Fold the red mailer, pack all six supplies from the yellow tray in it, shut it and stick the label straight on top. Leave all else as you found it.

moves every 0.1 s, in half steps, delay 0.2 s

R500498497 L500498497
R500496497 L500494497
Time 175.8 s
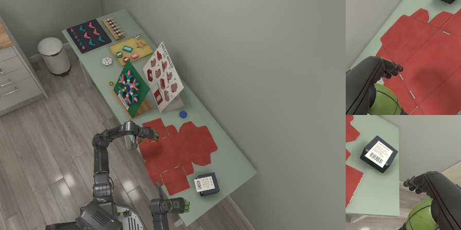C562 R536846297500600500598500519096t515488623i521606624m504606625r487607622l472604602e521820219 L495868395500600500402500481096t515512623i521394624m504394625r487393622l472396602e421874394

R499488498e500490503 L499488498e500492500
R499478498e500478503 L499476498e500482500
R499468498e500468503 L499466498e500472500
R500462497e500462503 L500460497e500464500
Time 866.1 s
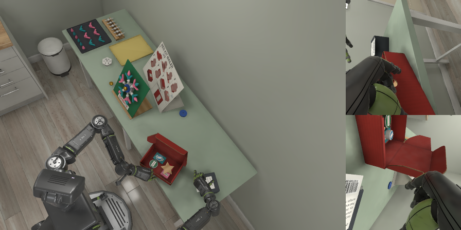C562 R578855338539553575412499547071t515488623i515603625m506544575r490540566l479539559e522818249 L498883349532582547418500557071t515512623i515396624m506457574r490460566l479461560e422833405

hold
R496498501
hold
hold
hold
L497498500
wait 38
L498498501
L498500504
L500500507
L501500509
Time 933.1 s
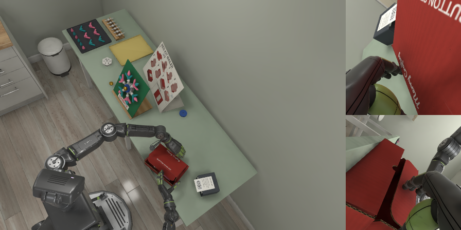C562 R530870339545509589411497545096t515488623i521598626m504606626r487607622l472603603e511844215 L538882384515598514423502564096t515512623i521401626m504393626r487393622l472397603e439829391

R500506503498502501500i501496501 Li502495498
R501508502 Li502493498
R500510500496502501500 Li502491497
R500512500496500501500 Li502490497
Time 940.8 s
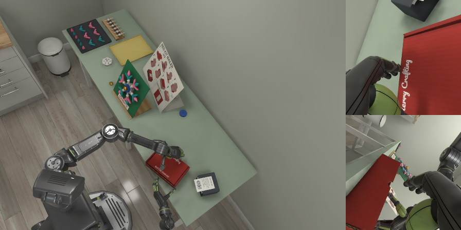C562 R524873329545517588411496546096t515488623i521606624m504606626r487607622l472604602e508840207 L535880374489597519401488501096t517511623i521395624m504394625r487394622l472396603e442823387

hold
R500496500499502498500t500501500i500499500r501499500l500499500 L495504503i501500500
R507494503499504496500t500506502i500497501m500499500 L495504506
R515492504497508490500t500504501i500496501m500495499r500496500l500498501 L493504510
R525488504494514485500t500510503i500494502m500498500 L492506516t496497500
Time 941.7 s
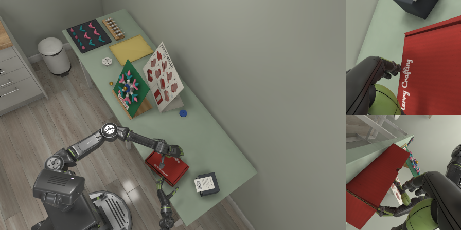C562 R531871329556514581417509556081t515503626i521596627m504602626r487600622l472600604e508838207 L533880377489598519401488502096t515511623i522395625m504394625r487394622l472396602e441823389

R532494504487518478500t500498499i500495499m500490500r500496500l500494503 L493502522
R531492505487518478500t500496498i500496498m500495500r500496500l500498501 L492502523i499500500
R526494506484516477500t500505499i500495499m500495500r500496500l501495502 L492504523i499499500
R524494503484514477500t500502500i500496500m500495500r500496500l501495502 L492502520t499497500
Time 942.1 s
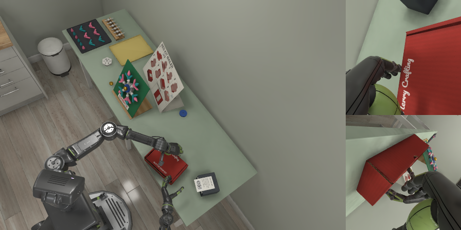C562 R540869330569510572429528564078t515500625i521593626m504594626r488595622l472595607e511835209 L533880380489597519401488502096t514511623i522396625m504394625r487394622l472396602e440824391

R526494501482514478500t500504500i500494500r500496500l500496502 L492500520t500497500
R524496500481514479500t500503500i500495500m500495500r500496500l500496501 L494494516t500497500
R522496499481514479500t500509500i500495500m500495500r500496500l500496500 L498488511t500497500
R520498498479514481500t500503500i500496500m500495500r500496500l500498500 L499480508500502497500t500497501
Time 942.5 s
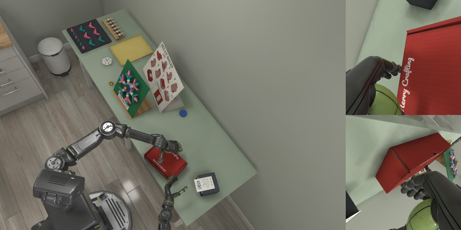C562 R546868330578506563442547567068t515504625i521586625m504589626r488590622l473589609e514827213 L531880384489597519401488502096t514509623i521396625m504394625r487394622l472396602e439824392

R519496496479512481500t500503500i500496500m500495500r500495500 L495472503500504497500t500499502i500501500m500502500r500502500l500501501
R515494497477512482500t500502500m500495500r500495500e508484514 L490466500499508498500t501501501i500501500e490480510
R512496496476512480500i500498500r500495500l499503498e510474532 L485464496499514498500i500501500m500504500r500503500l500502501
R509496496474510481500t500503500l499503498 L480464497499518496500
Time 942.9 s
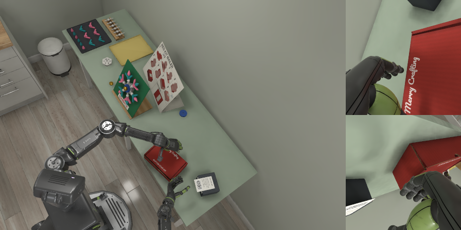C562 R552868329584503554457565563057t515509625i521581625m504582626r488584622l474583611e516820219 L531876385490598520401489504095t514507624i521399626m504395625r487395622l472397603e437822393

R510494493476510483500t500504500l499508498 L474468499499518496500t500496500i500499499m500505500r500505500l500501501
R508494494474510484500t500507499i500496499m500497499 L466470500499520496500m500505500r500505500
R508496494474508484500t501514498i500492499m500495499l499506498 L457478498498524497500t500494500i500504498m500505500r500505500l500506503
R507496493474508484500t500499500i500501500m500501500l500495500e506484533 L452482502498526497500t500495500m500505500r500505500l500504502
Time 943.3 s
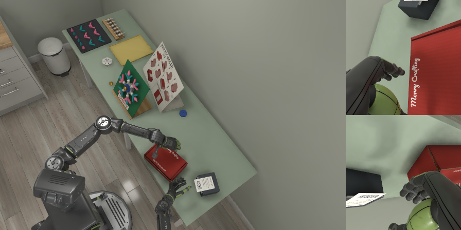C562 R555867327588501548471581552051t515513625i521580625m504580626r488580622l473586610e518814225 L527869385495598520402492517088t515505624i521404627m504400625r487400622l472398604e433819398

R504496492472508485500m500502501l499494500e505492528 L448484503498526497500t500494500i501505498m500511500r500511500l500509504
R503496493471508486500t499493501e505490531 L448482503499526496500t500494500m500505500r500505500l500505502
R501496494472506488500l500498500e505490531 L450484502499528496500t500489500i500506500m500510500r500510500l500510502
R499496496472506488500e505488535 L450484502498528497500t500495500i500506500m500505500r500505500l500505501
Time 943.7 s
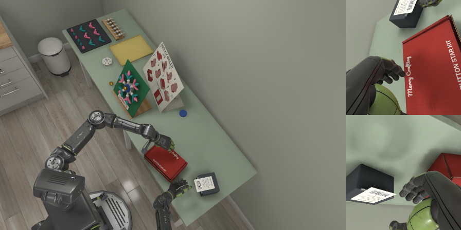C562 R557867326590500543484592535049t515515624i521579625m504579626r488580622l472584609e519810232 L518865385502598520407495536074t515498624i521409625m504410625r487409622l472407608e423819405

R498498497472506488500e504492537 L450486502498526497500t500490500i500512500m500511500r500511500l500509500
R495500496472506488500e503494539 L450486502498526497500t500495500i500503500m500501500r500505500l500501499
R494498495473506490500e503498535 L450484502498526497500t501484499i500508500m500503500r500505500l500502498
R496496498477504492500e502498530 L461484501500520497500t500497500m500505500r500505500
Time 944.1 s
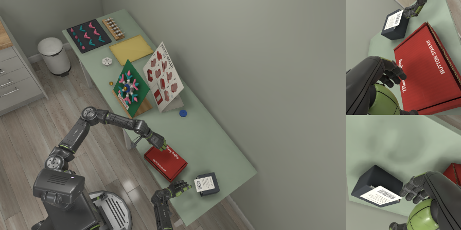C562 R557867325592500539493599515050t515514625i521580625m504579626r488580622l472582609e520808239 L507862385509598518416498554054t515488624i521419625m504419625r487419622l473419611e412820411

R498500497484504494500e502498523 L472494498500514500500t500497500m500505500l500503499
L486494498i500503500m500505500l500504500
Lt500491499i500504500m500501500
R499500498500500500500 L499498498500500500500t501480496i500510498m500504499
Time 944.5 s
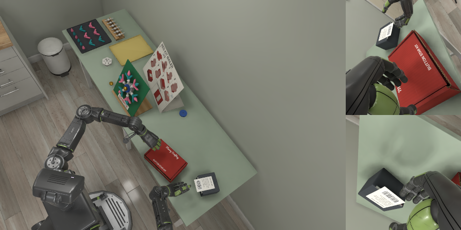C562 R557867324593500536500600500050t515514625i521580625m504579626r488580622l472582609e520807245 L500860385513598516424500565043t516481624i521424625m504423625r487424622l473421609e405821414

R499498498 L499498498t500495500i500503500m500502500
R499498498t500502499m500499499r500498500l500499500 Lt499508501i500497500m500501500
R503504500t500501499i500499500 L497498500i500494501
R505510504i500500501r500497500l500497500
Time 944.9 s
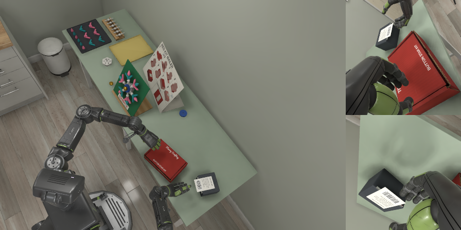C562 R557867324593501536499600500050t515514625i521580625m504579626r488580622l472582609e521807245 L500860385513598516424500565027t516470623i521431625m504426625r487425622l473423609e405821414

R509518506500502500500t500508500i500496500m500498500l500497500
R512522506500504500500t500504501i500495500m500496501r500496500l500496500
R513526505t500501500i500498499m500500501l500497500
R512524506500502500500t501511498i500493499m500496499r500496500l500496500
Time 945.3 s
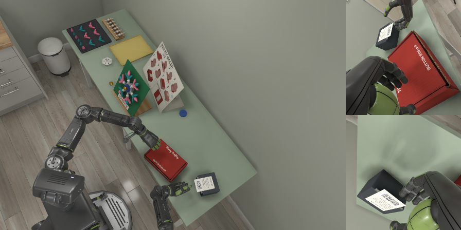C562 R559870325594501535499600500043t515519624i521577625m504577625r488577622l472579609e521808247 L500860385513598516424500565039t515480624i521426625m504426625r487425622l473423609e404821414

R512524504500502500500t500502500i500496500m500496500
R515520504t500508499i500496500m500496499r500497500l500497500
R516516506t499498501i500499501m500497500
R516510506t500507499i500497500r500497500l500497500
